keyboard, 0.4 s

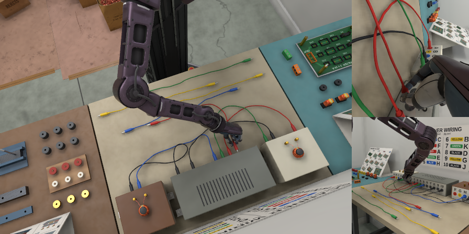R 177 923 242, 21 79 -58, 94 0 34, 1, tips 12 31 105, 13 51 106, 6 37 56, -8 35 50, -18 34 45. Base. Camera 965, -5 93 36, 100 5 0

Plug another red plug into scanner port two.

> d2 s5 x1
